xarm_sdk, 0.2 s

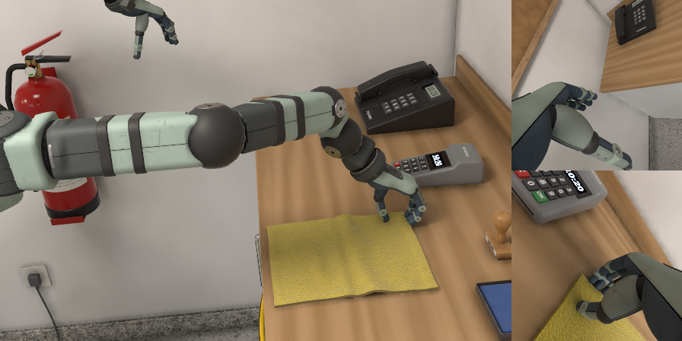R 603 -518 14, 0 0 -100, 70 -71 0, 28, tips 12 19 104, 17 60 105, 3 60 105, -11 60 102. L 534 25 268, 0 0 -100, -100 0 0, 81, tips 13 10 103, 18 -89 104, 3 -89 105, -11 -90 102. Camera -231 -1049 686, 59 63 -49, 68 -72 -10
right.set_servo_cartesian([603.0, -518.5, 13.6, -180.0, 0.3, 44.6])
right.set_gripper_position(299)
right.move_thumb(12.2, 19.0, 104.4)
right.move_index(17.2, 59.5, 105.5)
right.move_middle(3.4, 60.4, 105.1)
right.move_ring(-10.6, 60.4, 102.2)
left.set_servo_cartesian([533.8, 24.9, 267.5, 179.9, 0.1, -90.0])
left.set_gripper_position(850)
left.move_thumb(12.6, 10.3, 103.3)
left.move_index(17.8, -89.0, 104.3)
left.move_middle(3.4, -89.5, 105.3)
left.move_ring(-10.6, -90.1, 102.1)

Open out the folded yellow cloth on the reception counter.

right.set_servo_cartesian([602.6, -518.3, 12.2, -179.9, 0.4, 44.6])
right.set_gripper_position(312)
right.move_thumb(13.2, 19.4, 104.4)
right.move_index(18.0, 59.2, 105.4)
right.move_middle(3.4, 59.7, 105.4)
right.move_ring(-10.5, 59.4, 102.2)
left.set_servo_cartesian([534.5, 24.4, 267.2, 179.9, 0.1, -90.0])
